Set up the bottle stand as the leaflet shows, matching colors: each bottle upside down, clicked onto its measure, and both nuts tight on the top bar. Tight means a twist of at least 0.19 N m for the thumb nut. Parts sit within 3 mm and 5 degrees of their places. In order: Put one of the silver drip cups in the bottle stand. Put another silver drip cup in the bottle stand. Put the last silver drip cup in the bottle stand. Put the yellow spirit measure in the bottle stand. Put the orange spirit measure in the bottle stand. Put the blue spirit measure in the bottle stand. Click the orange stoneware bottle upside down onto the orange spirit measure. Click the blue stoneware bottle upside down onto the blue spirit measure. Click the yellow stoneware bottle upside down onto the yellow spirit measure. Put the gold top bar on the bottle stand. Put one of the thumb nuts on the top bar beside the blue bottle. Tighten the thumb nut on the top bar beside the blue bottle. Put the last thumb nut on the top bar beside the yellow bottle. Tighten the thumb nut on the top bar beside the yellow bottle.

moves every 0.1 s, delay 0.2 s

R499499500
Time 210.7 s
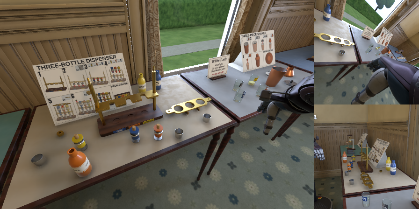C539 R580580324500600500542500591081t513490603i518589604m503589605r489590602l476588586e608547247 E523539

hold
Ri501500500r500491501l500498501
Rm501500500r500464495l502480506
Ri502500500m502500500r502446473l505455497
Rr502457456l506449473
Rl503468461
Rr501497482l501490471
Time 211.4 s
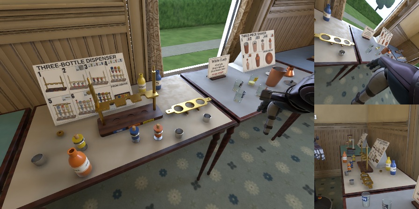C539 R580580324500600500542500591081t513490603i519589604m504589605r490553596l478565591e608547247 E523539

Rl500500486
Rr500501496
R498500499r500501496
Re501499499
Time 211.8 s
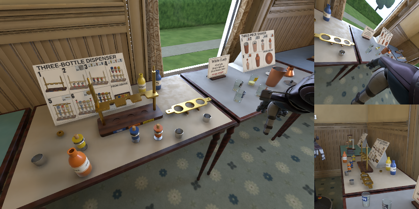C539 R580580324500600500542500591081t513489603i520589604m505589605r492533559l482532553e608547247 E523539

R499501500e501496499
Re502494499
Re502493499
Re502491499
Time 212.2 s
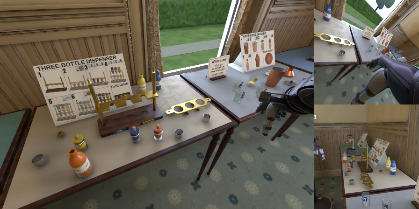C539 R580582324500600500542500591081t513489603i520589604m505589605r492534556l482532551e608548247 E523539

Re502490498
Re502489499
R499500499e502488499
Re502488499
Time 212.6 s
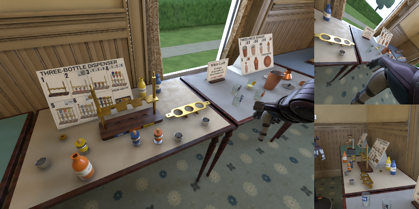C539 R580589324500600500542500591081t513489603i520589604m505589605r492534555l482532551e609551247 E523539

Re501488499
Re501490499
Re501491500
R498498500
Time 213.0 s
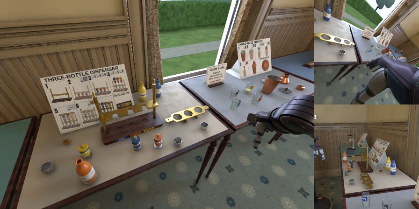C539 R580598324500600500542500591081t513489603i520589604m505589605r492534555l482532551e609555247 E523539

Re501494499
hold
hold
hold
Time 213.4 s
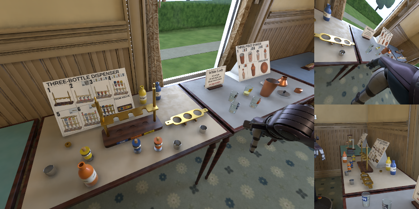C539 R580603324500600500542500591081t513489603i520589604m505589605r492534555l482532551e610558247 E523539

hold
hold
B500500503
B499501510
R499499500 B497502521
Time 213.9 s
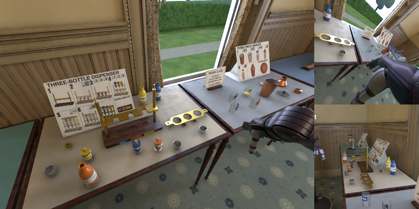C539 R580604324500600500542500591081t513489603i520589604m505589605r492534555l482532551e610558247 E523539

B495503532
B493504542
B492505552
B491506560
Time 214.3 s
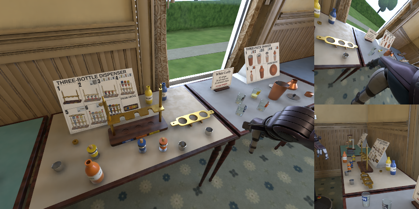C539 R580604324500600500542500591081t513489603i520589604m505589605r492534555l482532551e609558247 E523539

B489506568
B488507573
B488507576
B488507578
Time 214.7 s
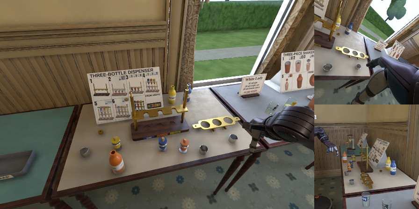C539 R580604324500600500542500591081t513489603i520589604m505589605r492534555l482532551e609558247 E523539

B488507581
B488507579
B488507577
B489507571
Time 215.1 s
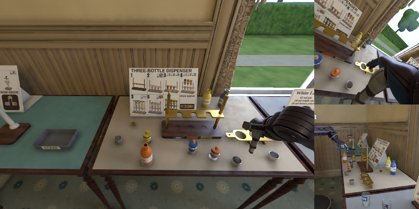C539 R580604324500600500542500591081t513489603i520589604m505589605r492534555l482532551e610558247 E523539

B490506567
B491506560
B492505552
B493504543
